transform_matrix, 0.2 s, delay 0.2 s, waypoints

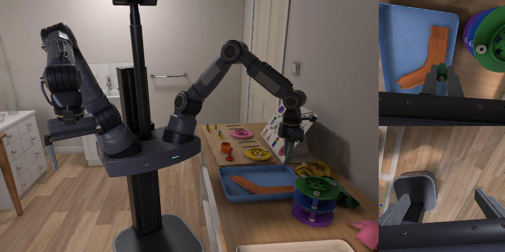R 411 -344 1098, 0 0 -100, 0 -100 0, 110. L 510 407 955, -1 0 -100, 91 -41 -1, 14. Base. Camera 1100 -377 1410, -82 46 -34, 50 87 -3
right matrix: 1.000 0.000 -0.001 0.411 0.000 -1.000 0.000 -0.344 -0.001 0.000 -1.000 1.098; gripper: 0.110
left matrix: 0.406 0.914 -0.006 0.510 0.914 -0.406 0.003 0.407 0.000 -0.007 -1.000 0.955; gripper: 0.014
base: 0.000 0.000 0.000

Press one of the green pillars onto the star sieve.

right matrix: 1.000 0.000 -0.001 0.410 0.000 -1.000 0.001 -0.344 -0.001 -0.001 -1.000 1.099
left matrix: 0.403 0.915 -0.003 0.607 0.915 -0.403 0.003 0.386 0.001 -0.004 -1.000 0.952; gripper: 0.000
base: -0.001 0.000 0.000
